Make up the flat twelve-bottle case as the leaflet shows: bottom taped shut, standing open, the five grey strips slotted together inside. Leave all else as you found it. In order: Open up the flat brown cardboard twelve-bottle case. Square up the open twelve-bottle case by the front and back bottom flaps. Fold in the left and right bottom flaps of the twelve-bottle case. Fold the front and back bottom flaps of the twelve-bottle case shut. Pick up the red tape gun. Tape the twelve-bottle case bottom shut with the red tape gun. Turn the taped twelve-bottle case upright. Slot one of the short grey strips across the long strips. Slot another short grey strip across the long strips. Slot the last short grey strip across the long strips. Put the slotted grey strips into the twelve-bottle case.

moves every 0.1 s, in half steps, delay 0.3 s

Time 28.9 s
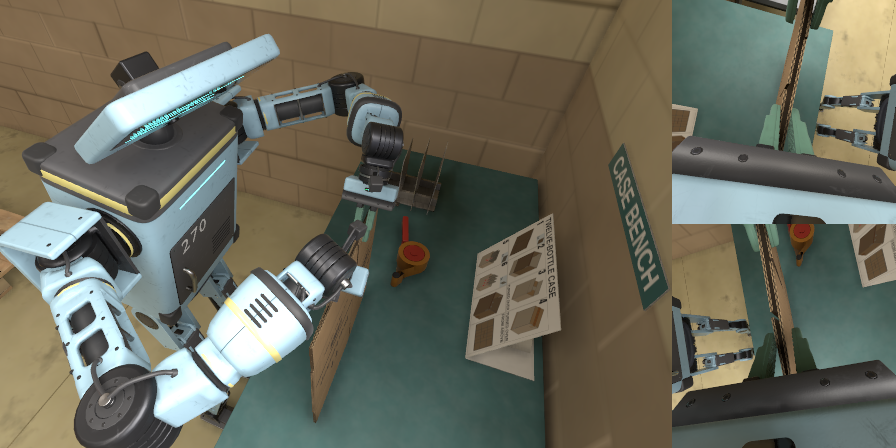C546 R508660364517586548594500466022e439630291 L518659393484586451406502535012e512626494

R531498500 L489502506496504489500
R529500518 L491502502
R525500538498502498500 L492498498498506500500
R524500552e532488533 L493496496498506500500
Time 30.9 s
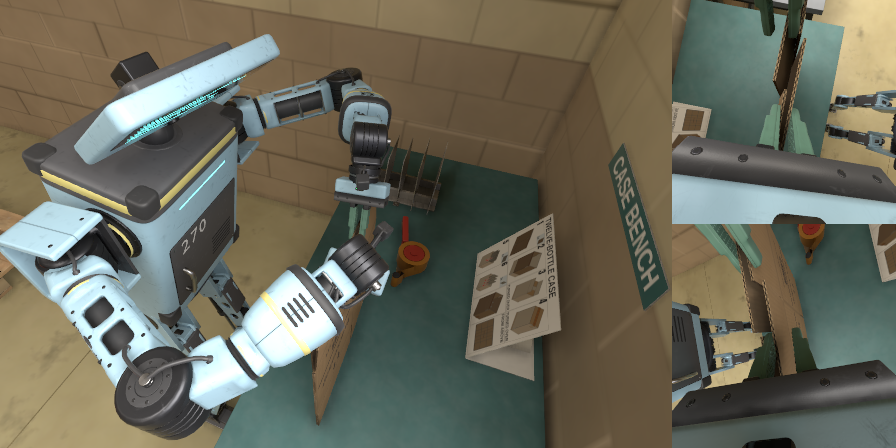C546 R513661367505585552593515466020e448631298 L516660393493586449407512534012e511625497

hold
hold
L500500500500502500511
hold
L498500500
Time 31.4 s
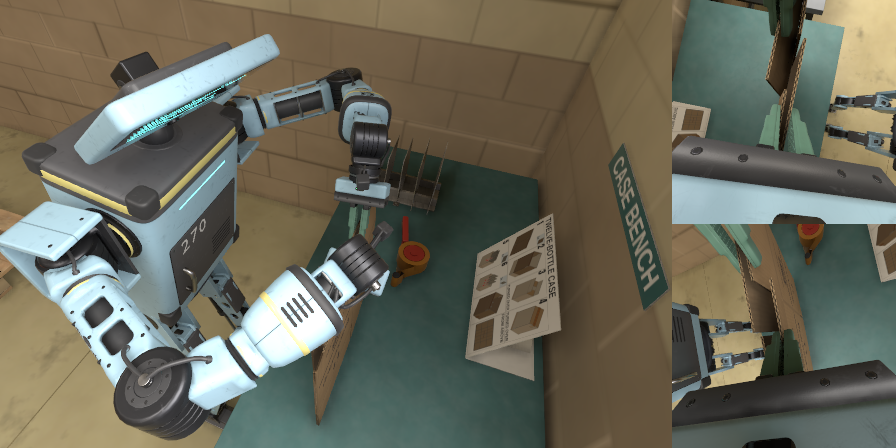C546 R514661367505586551593515466003e448631298 L516660393493586450407512534012e511624497

hold
R500498500
L496498501500500502500
L491496502503500507500
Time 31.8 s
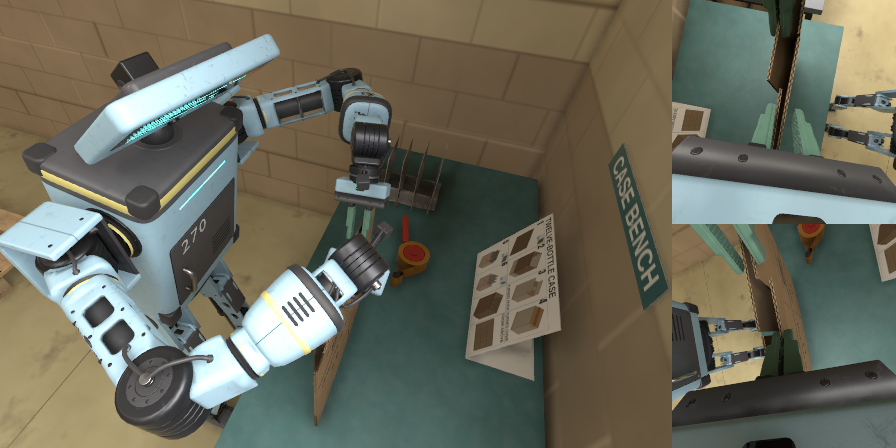C546 R513661367505586551593515466003e448631298 L516660393492586450407512534023e511625497

L485494503506500513500
L484494501506500513500
L484496497504500511500
L483498482502500509500
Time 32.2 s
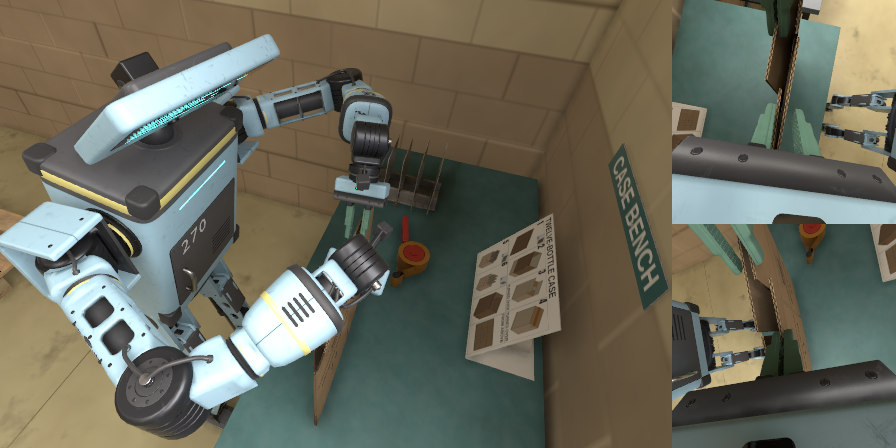C546 R513661367504586551593515467003e448631298 L514659394488587451406506534023e512625496

L479500461
L476502446
L476502438e505488446
L480502445497502495500
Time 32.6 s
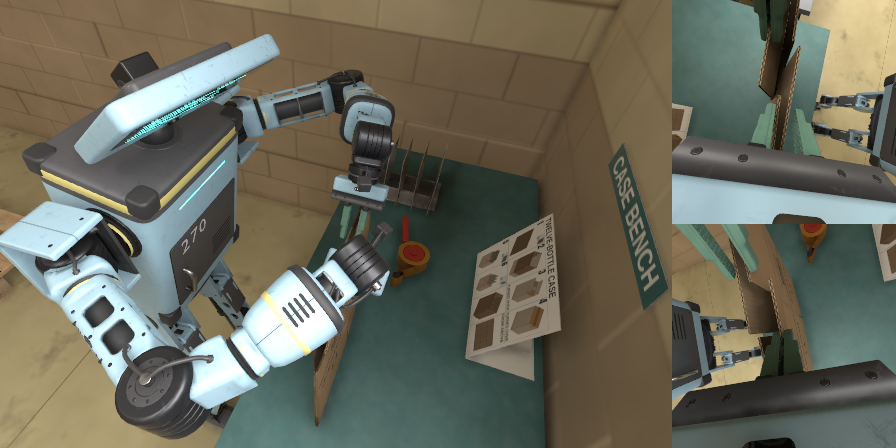C546 R513661367504586551593516467003e448631298 L512658391483587453406500534023e512624494

L493506462493500484500
L502508480490500480500
L505506493491500482500
L504504499496500489500
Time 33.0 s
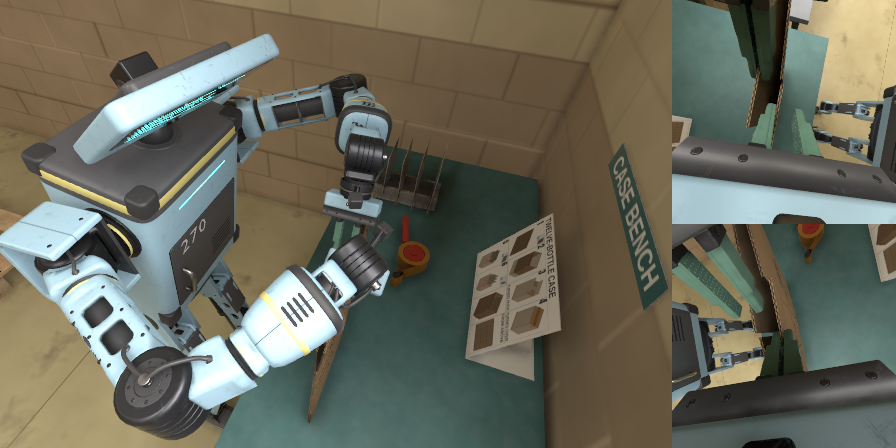C546 R513661367505586551593515466003e448631298 L508659380486587452406503534023e513622483

hold
hold
L500500500500500500477
hold
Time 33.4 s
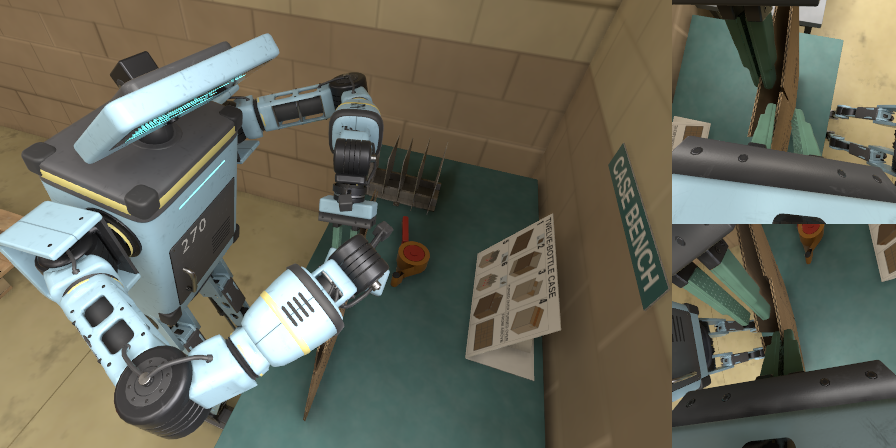C546 R513661367505586551593515466003e448631298 L508660378495586448407515534023e513621483

hold
hold
hold
hold
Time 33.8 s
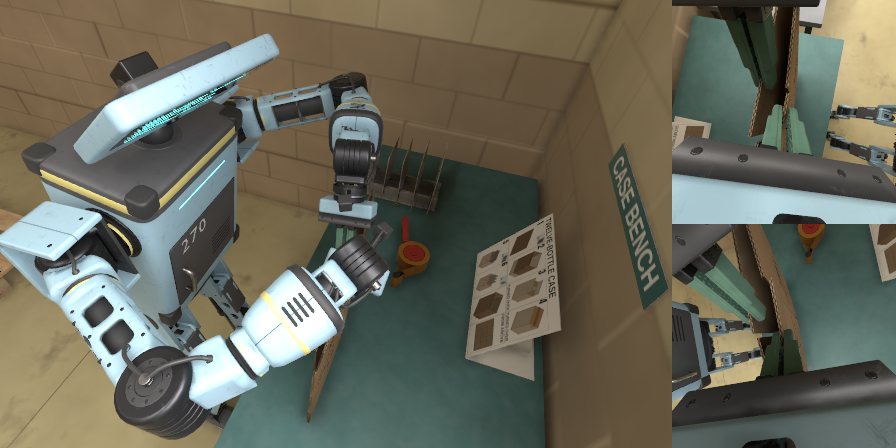C546 R513661367505586551593515466003e448631298 L508660378495586448407515534005e513621483

R506500499500504500500 L493498503500502500500
R515498497499506496500 L483496505501506504500
R527498495498510491500 L470496506502510509500
R536500495496514489500e503488505 L460498506504512511500
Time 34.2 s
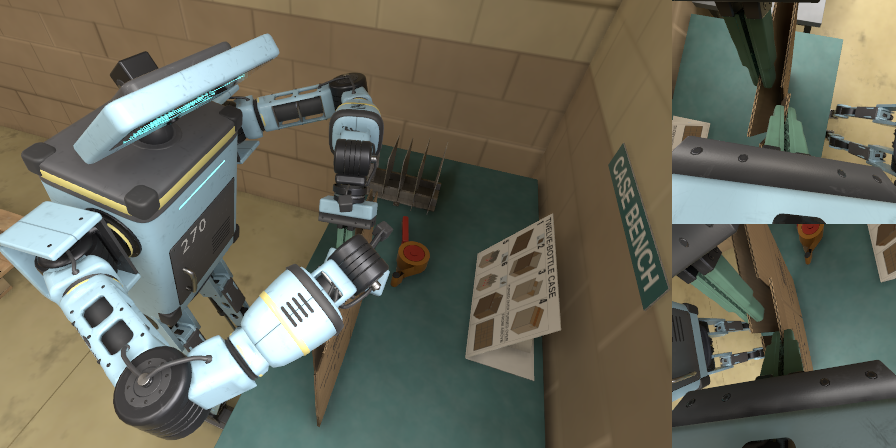C546 R514661367506586551593514466003e447631298 L508660378495586449407515534003e513622483

R541500498496514491500e506486509 L452498505504514509500
R545498501496516491500 L449498502503516507500
R546498505497516493500 L447500498501516504500e500496488
R547500509498516498500 L446500495502516502500e499492484
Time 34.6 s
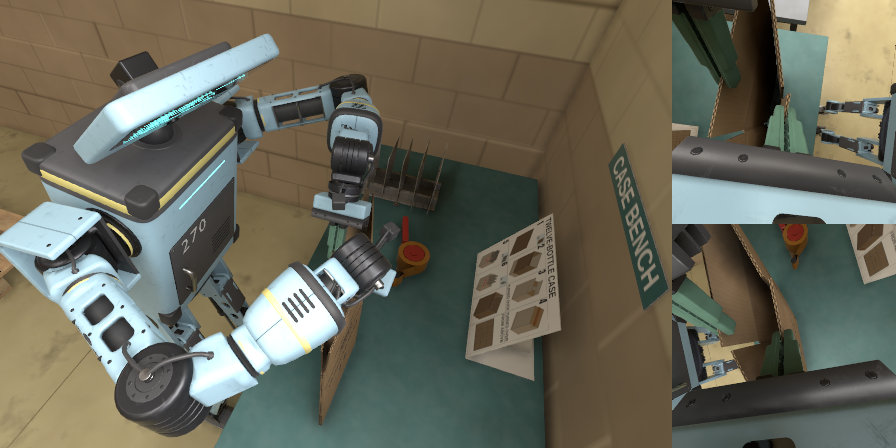C546 R520661365514586549591509459003e448630299 L502660380486586452409508541003e513622483

R547500511500516500500 L445500491500518502500e500496480
R544500515500516498500 L449500488500518500500
R541500518500516498500 L452500486500516500500
R540500522500516500500 L453498482500516500500
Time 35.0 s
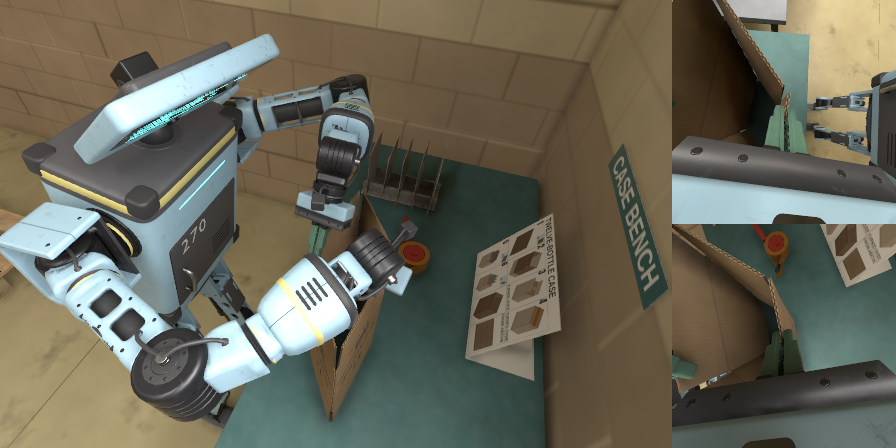C546 R529660366521587545586506450003e452628303 L491660379479586454413505550003e513622481

R538500524500518500500 L455500481500518500500
R535500527500518498500 L457500479500518500500
R531498529500516498500 L462500476500516500500
R529498530500516500500 L467500473500516500500
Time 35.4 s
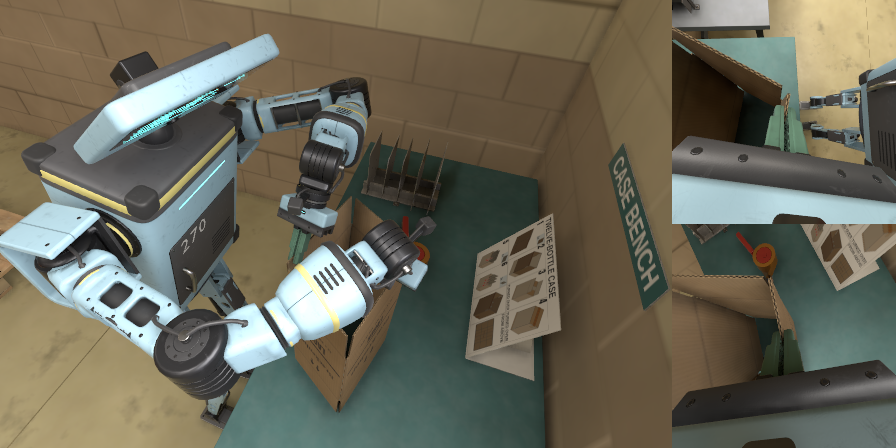C546 R538660370525587543581505441003e457628310 L481660376475587457419505558003e513621475

R526500532500516500500 L469500471500516500500
R522500535500516498500 L473500470498518500500
R517498536500516498500e511486527 L478500469498518500500e494498458
R515498538500516500500e511484529 L480498467498516500500
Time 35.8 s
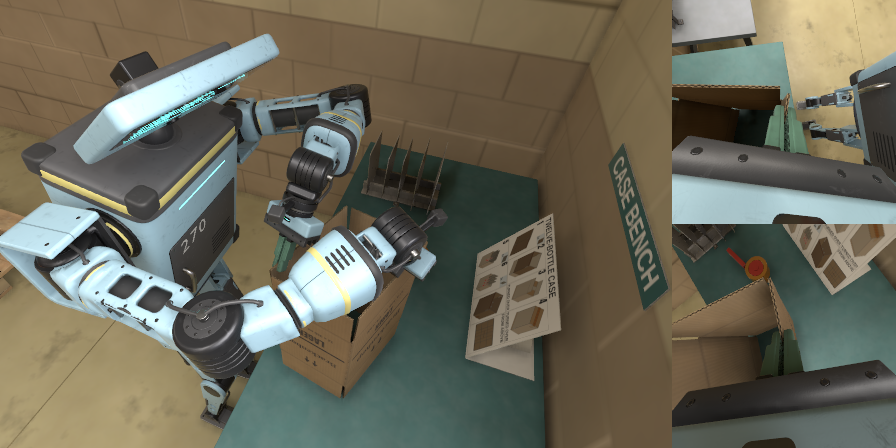C546 R544660376530587540574505433003e461627317 L474660371470587460426505567003e513621467

R510500531502514500500 L485498473498514500500
R506498522 L491500482
R500498512500498498500 L500500488500500498500
R497500504500490498500 L507498493500490500500
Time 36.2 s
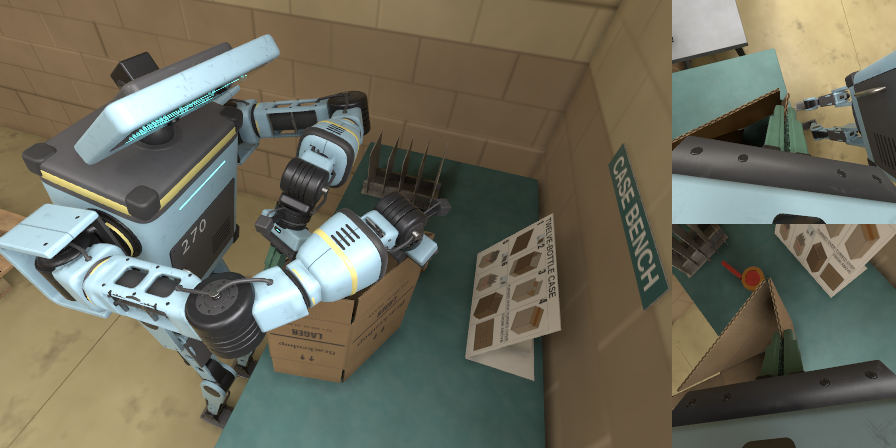C546 R548660383534587536567505426003e464624323 L470660365465586463433505574003e512621459

R492502498500480498500 L515498495500478500500
R488500498499470496500 L522500494502470500500
R485498495499468496500 L527500495502468500500
R483500493500468498500 L529498498502468502500
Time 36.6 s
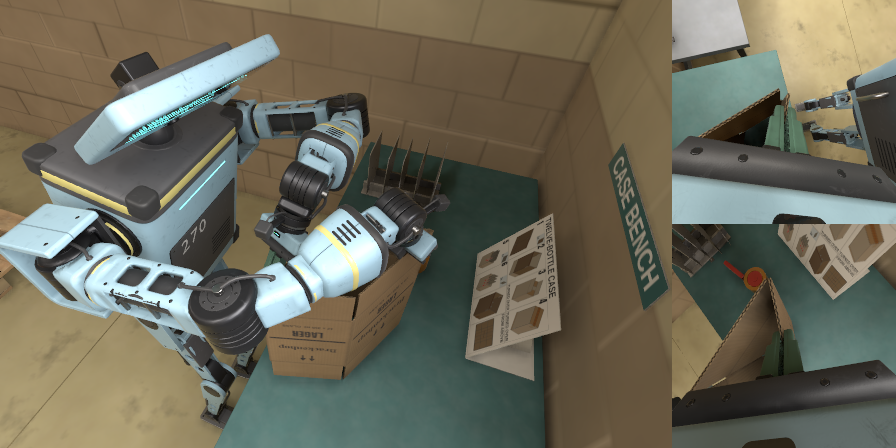C546 R547661385532587537570504429003e465625325 L470660363467586462429504571003e511621456

R481500494500468498500 L531498500502466502500
R481498494501468496500 L532500502500468500500e496478520
R483498495500474498500 L528500503500474500500e497480518
R487498495500482498500 L520496502500482500500
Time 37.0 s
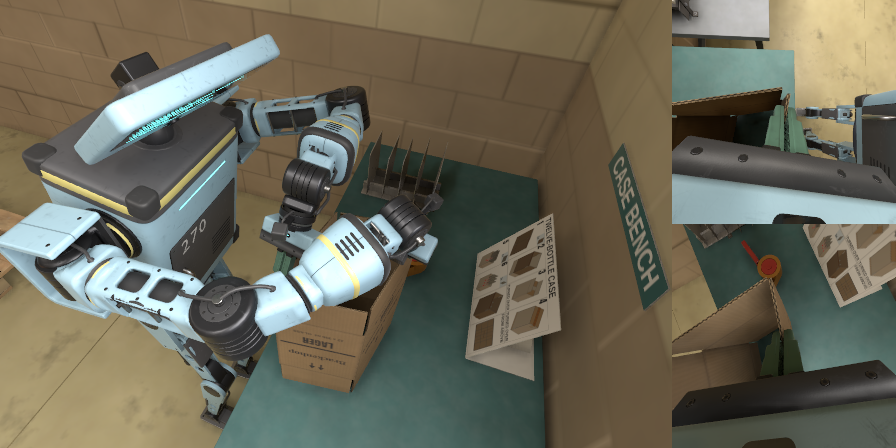C546 R544660384524587544586502449003e465627324 L476660362475587456414501551003e511619459

R493502496 L512500500
L506498501500498500500
R498498500502500500500 L502498500
hold
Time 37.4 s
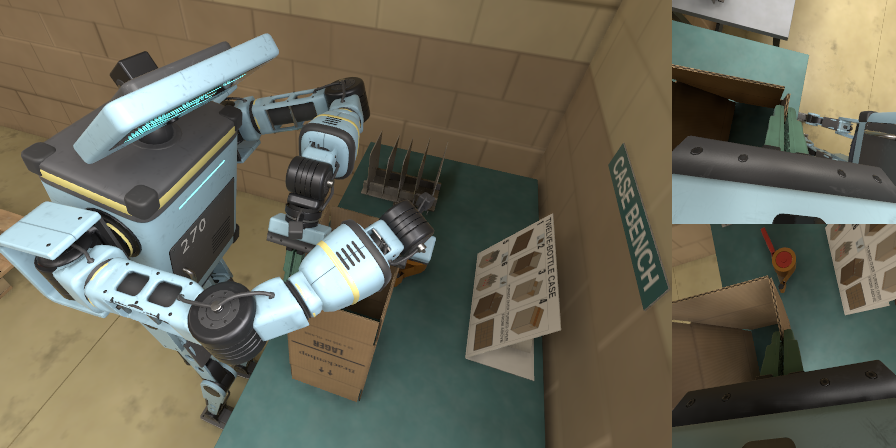C546 R540661382517587547594500466003e464629323 L481660362483587453406500534003e511615463

R500500502
R500500502500502500537 L500500500498502498537
hold
hold
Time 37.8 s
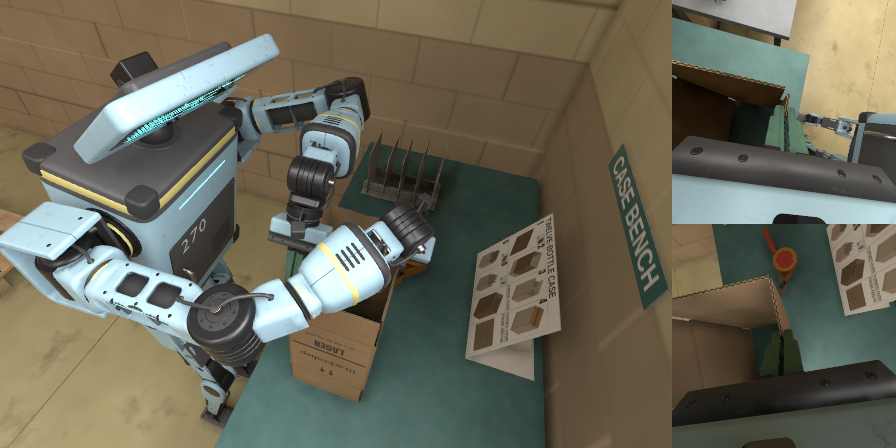C546 R540660382517587547594499466003e464629322 L482659363483587453406499534003e511615463

L500502500500500500500
hold
L500500500
R500496500 L500496500
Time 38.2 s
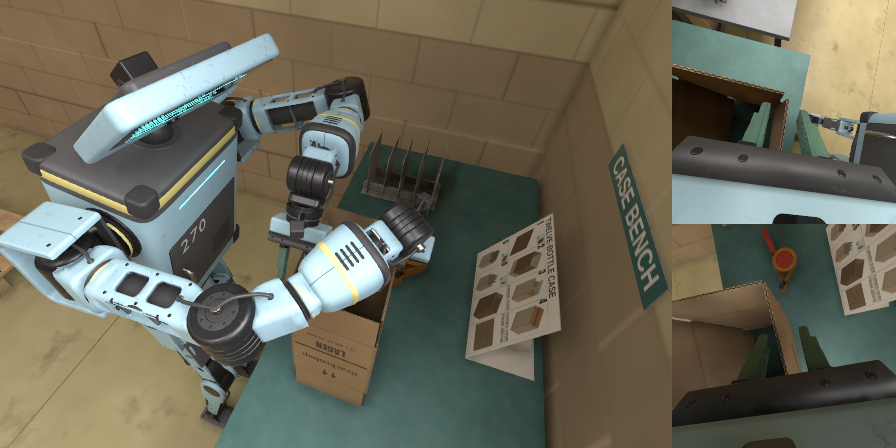C546 R540660382518587547594499465040e464629322 L482659363483587453406500534040e511615463

R500482500 L500482500
R498464498500500500540e499474506 L502464502500500500540
R487446485502500500540e490466490 L510446512500500500540
R471440470502500500540 L525440529500500500540
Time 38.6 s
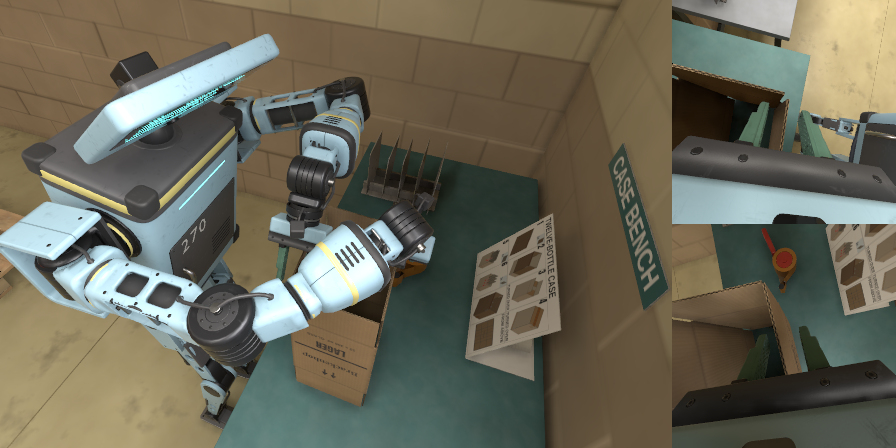C546 R540660382518587547594500465040e464629322 L482659362483587453406500534040e511615463

R448460445502500498536 L548460554498500502540
R427484424504500499500 L568484579496500501532e510518592
R417500412506500499500 L574500588496500501500e508528602
R415500412 L574502590498500502500e501530596
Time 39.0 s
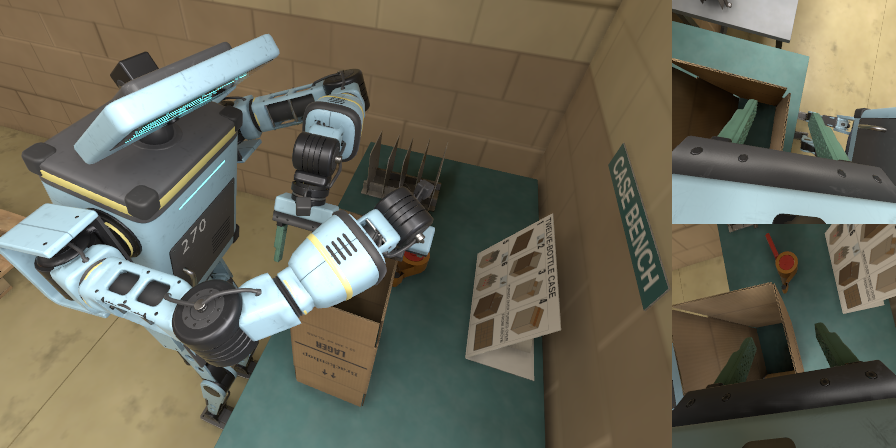C546 R536648378518586548594500465085e462623319 L486648367483586452406500534076e510612466

R415500414504498501500 L574502588497500504500e497532587
R415498414506498499500 L576498590e490528584
R417508414 L576502590498500502500e487528575
R422512419504500499500 L574500588498500502500e484524570
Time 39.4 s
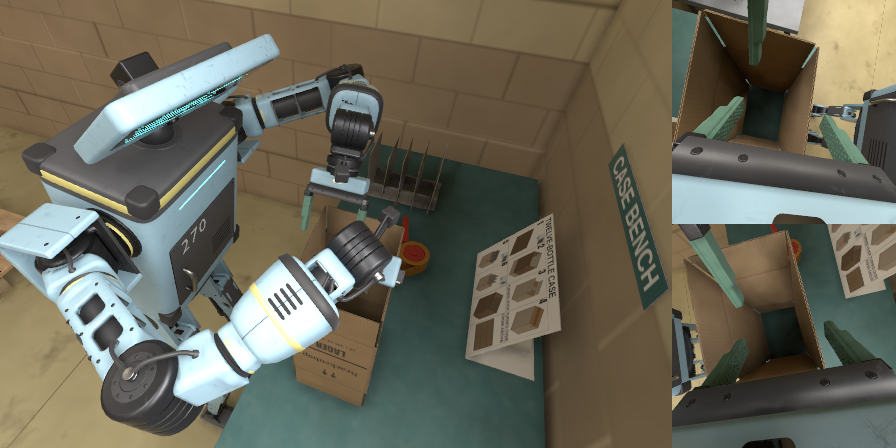C546 R516647356520584551594499465100e441627293 L504647389482584449406500534101e511619492

R446546444 L574506588498500502500e484526562
R472572474 L570514581498500502500e484528552
R491572492 L548544556498500502500e486530538
R498554498 L523572527e493532525
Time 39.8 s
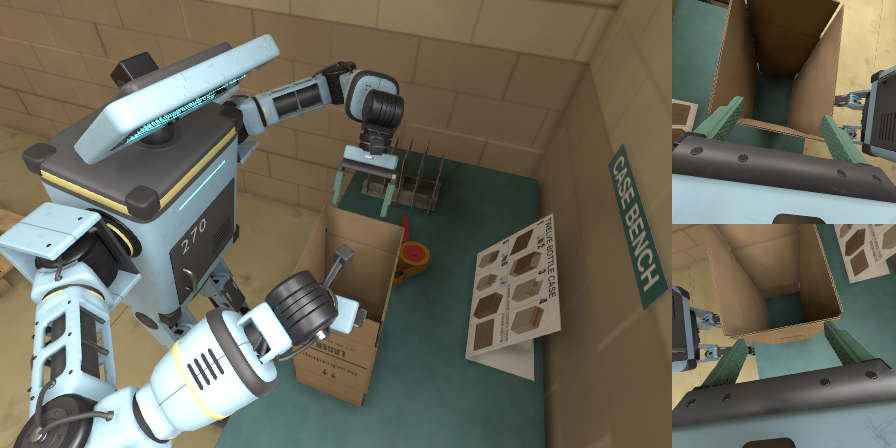C546 R501650341521582553594499465100e426631283 L519647407481583447406500534101e509624505

R498528498 L507570507e497528514
R498510498 L500552500
L498524500
hold
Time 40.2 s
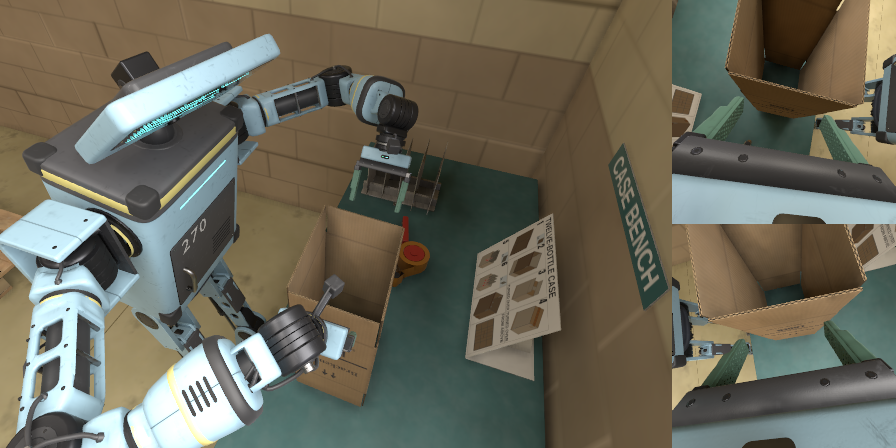C546 R499664339520582554594500465100e420638279 L528660417480582446406499534101e506632514

hold
hold
R513506517500502500500 L488504489500504500500
R526508534500506500500 L474506478500508500500
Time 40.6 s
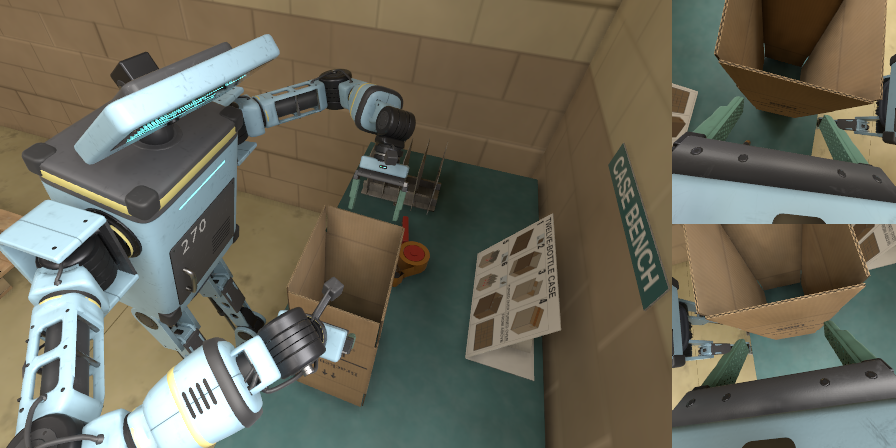C546 R499664339520582553594500465100e420637279 L527663417480582446406500534101e506633515

R526506542 L474506466502506498500
R520502545496502501500e535488517 L480502457505502497500
R519506549491500504500e544482523 L481504451509500496500
R522512555489500504500e553484531 L476510446511500496500
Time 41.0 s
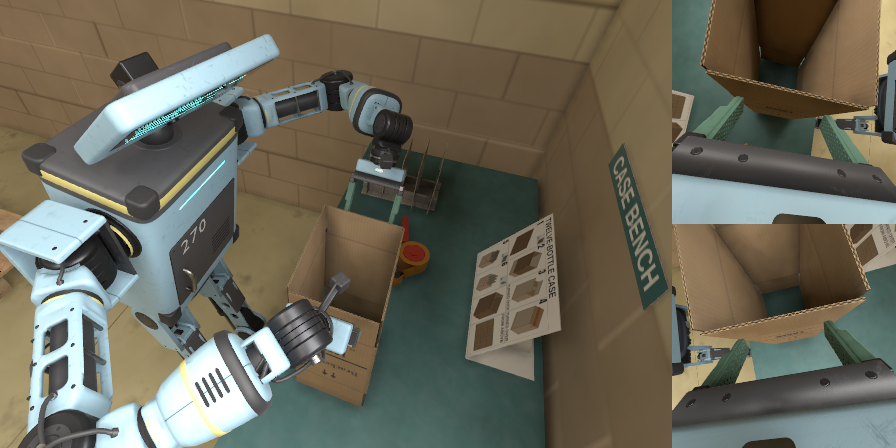C546 R502665344521582553593500463100e423638281 L524664414479582447407500537101e506634514

R523526558487500506500 L476526444513500494500
R521538557485498505500 L478538445513500494500
R519552551487498506500 L481552451513500494500e516494440
R515560540487500506500 L483560462515500495500
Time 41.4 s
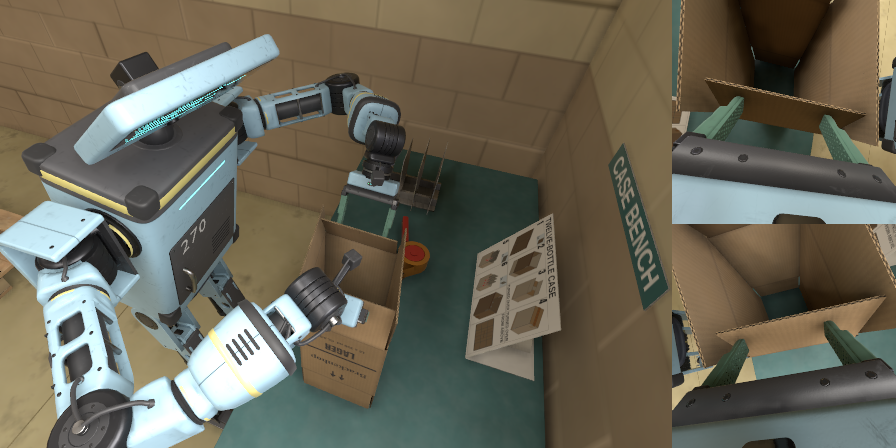C546 R507667354520586547593500462100e432635286 L519666403481586453407500537101e510631504

R509566526486500507500 L489566475515502495500
R507572516486500507500e526512523 L493570486513502494500
R502584502484500507500 L498582498515502495500
R498596489484500507500 L504594509517502495500
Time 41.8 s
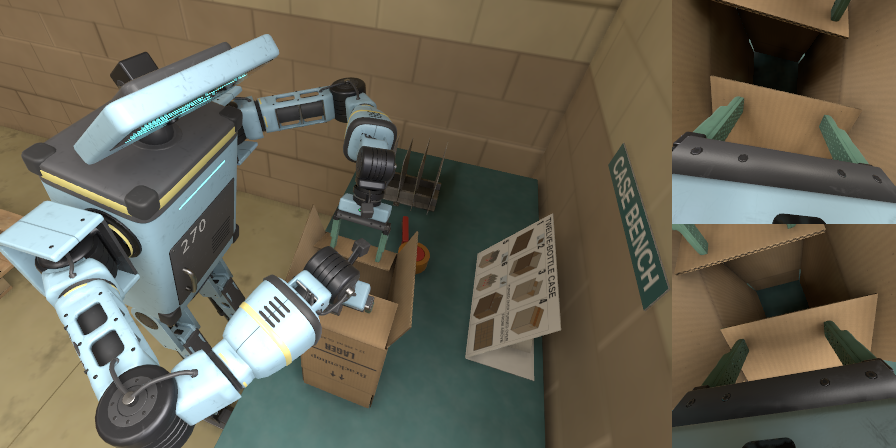C546 R510676363515592536593500463100e443635293 L516675395486592464407500536101e513629492

R513506496502500500500 L513506496500500502500e500500502
L515506495498500502500e499502504
R513506496
hold
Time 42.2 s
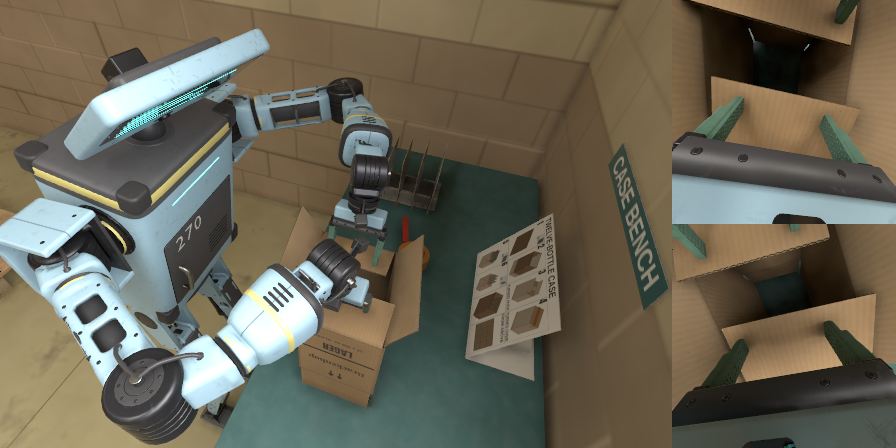C546 R509678364513594531593500463100e445633297 L515677394489595471407500536101e513628486

hold
hold
hold
R504508499500502500500 L501510496
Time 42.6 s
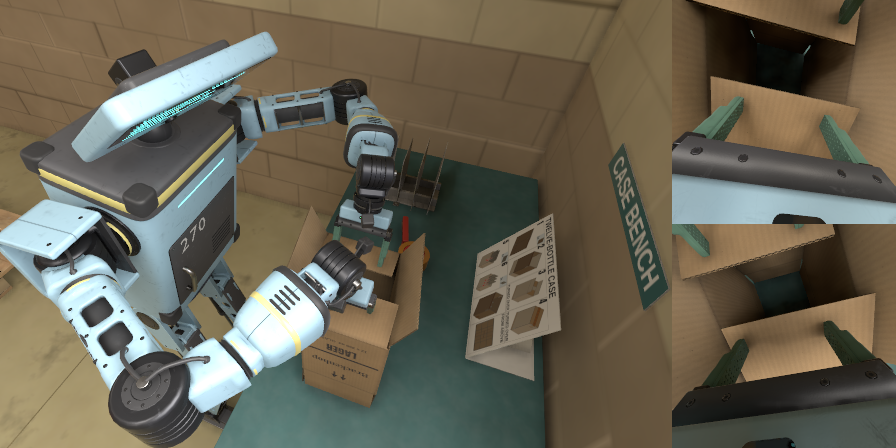C546 R510677363512594531593500464100e445633297 L517677394489595469406501535100e514628487

R500510500 L501510496
R495512503 L505512495
R491512504 L507514493
R491514504 L509514494
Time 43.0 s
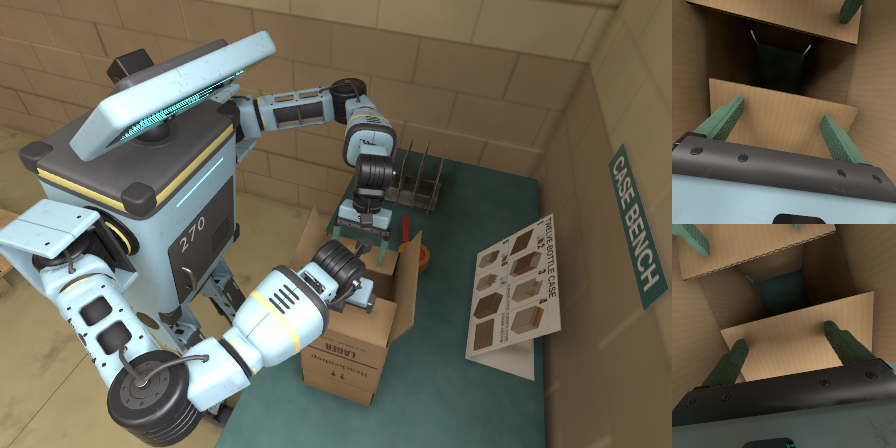C546 R510677363512594531593500464100e445632297 L518677394489595469406501535100e513628487

R489512504 L511512494
R487510506 L511510494
R487510506 L511510496
R491510504 L511510498
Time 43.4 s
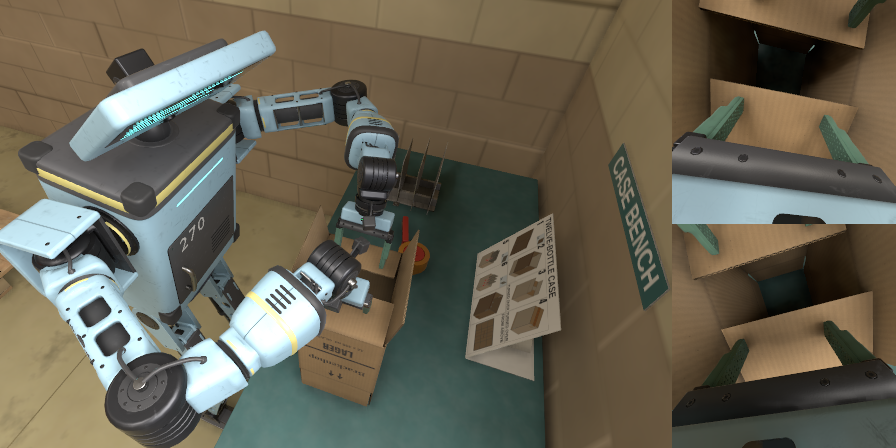C546 R509678364512594531593500463099e445633296 L519678393489595469407501536100e513628486

R494510501 L511508498
R498508500
hold
R498506500
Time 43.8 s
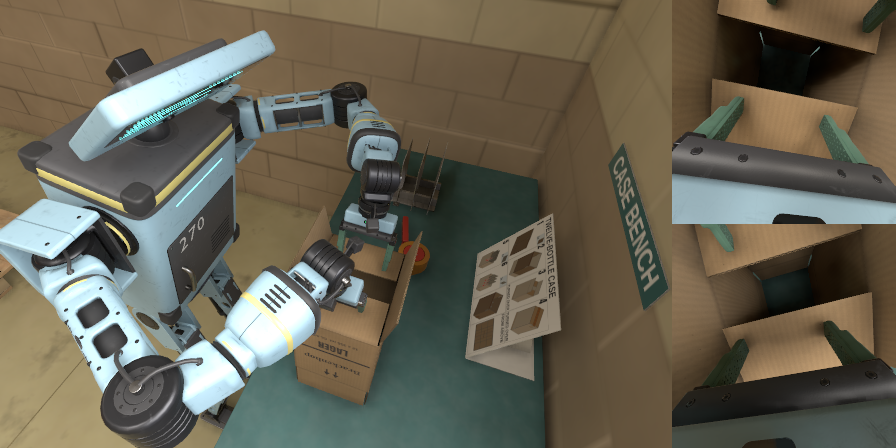C546 R506679365513594531593500463099e444633296 L521679392489594469407501536101e514629485

hold
R500508500 L502508498500500502500
R501514506502500498500 L501512496495500503500
R504522511506500499500 L499516494493502505500
R502530509502500500500 L499526496499502504500
R500538500495500503500 L500536500506500499500
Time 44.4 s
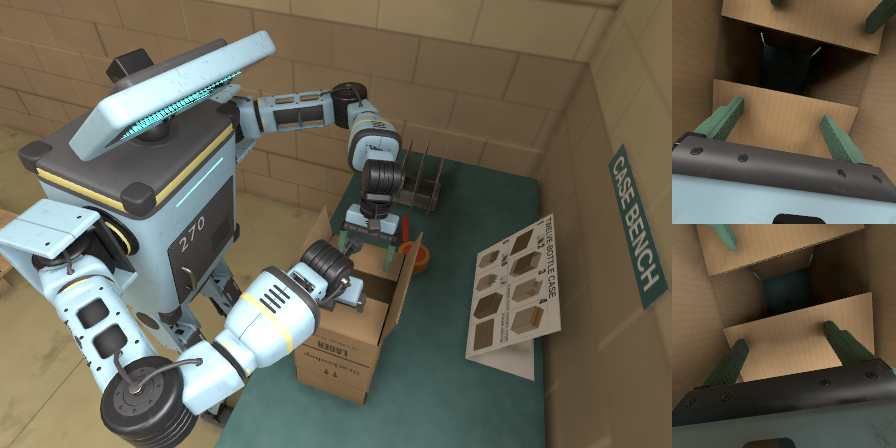C546 R506679365513594531593500463100e444634295 L521679392488594469407500536101e514630485

R498544489491500504500 L502544509511500496500
R496548481487500506500 L504548519513502496500
R496544471484500509500 L509546528517500495500e501500496
R494538466482500511500 L512538533520500494500
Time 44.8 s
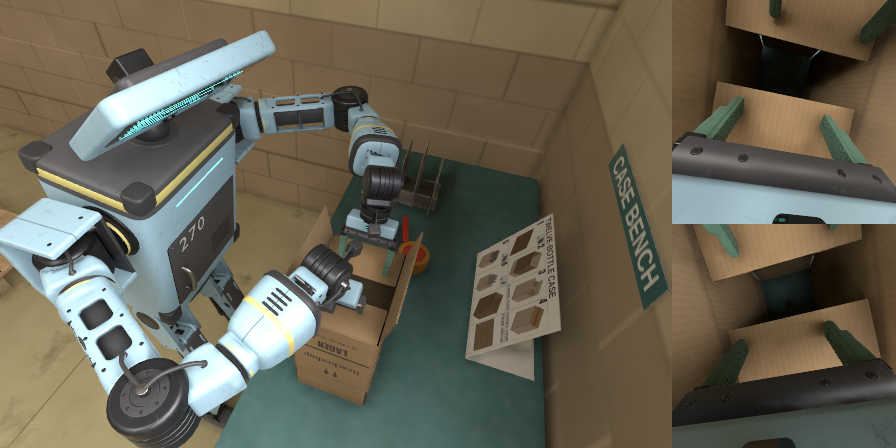C546 R507685366513594530593499463099e445636296 L521684391488594469407500536101e514632484

R494532466480500508500 L512530533520500492500
R494526468480500508500e508488510 L510524531520500492500
R497516475484500507500 L508516524517500495500
R499510484489500504500 L505512515511500496500
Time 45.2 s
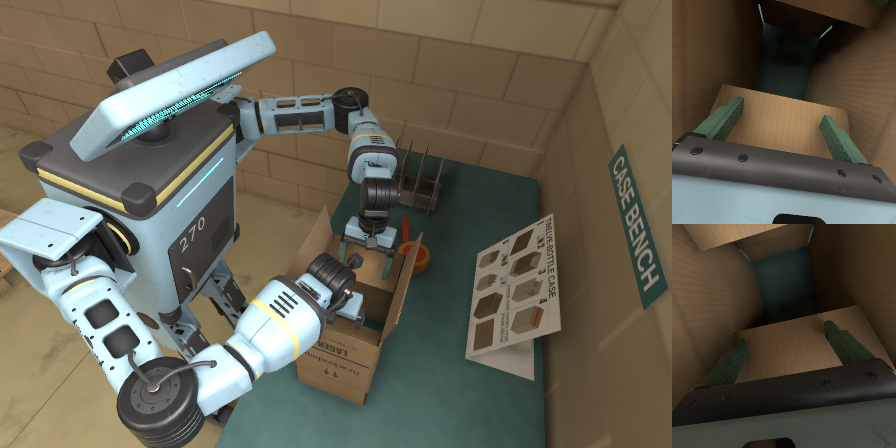C546 R506693361508598520593500463100e446637297 L523692396491598480407499537101e514632483

R498508491493500503500 L502510509
hold
L502500502502500500500
hold
